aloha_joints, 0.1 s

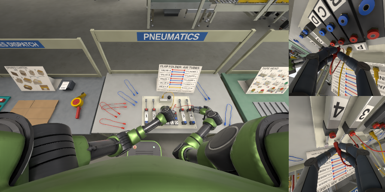R joints 51 -5 96 28 -52 -151, 454 -456 104, 58 44 -69, -37 89 26, 3, tips 0 -9 145, 12 12 147, -12 9 146. L joints -58 10 82 -32 -73 -52, 417 -246 108, 24 -59 -77, 65 69 -33, 2, tips 0 9 144, 12 -7 146, -12 -12 146. Torso joints 798. Base. Head 0 60. Camera 100 -2 937, 50 0 -87, 0 -100 0
[-1.019, 0.179, 1.430, -0.563, -1.268, -0.909, 0.02, 0.000, 0.009, 0.144, 0.012, -0.007, 0.146, -0.012, -0.012, 0.146, 0.889, -0.094, 1.671, 0.496, -0.913, -2.635, 0.02, 0.000, -0.009, 0.145, 0.012, 0.012, 0.147, -0.012, 0.009, 0.146, 0.798, 0.000, 0.000, 0.000, 0.002, 1.046]

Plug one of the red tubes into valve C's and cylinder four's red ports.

[-1.014, 0.182, 1.398, -0.554, -1.245, -0.900, 0.00, 0.000, -0.004, 0.137, 0.012, 0.004, 0.141, -0.012, 0.000, 0.141, 0.891, -0.093, 1.643, 0.507, -0.890, -2.653, 0.00, 0.000, 0.006, 0.137, 0.012, -0.003, 0.141, -0.012, -0.002, 0.141, 0.798, 0.000, 0.000, 0.000, 0.002, 1.046]
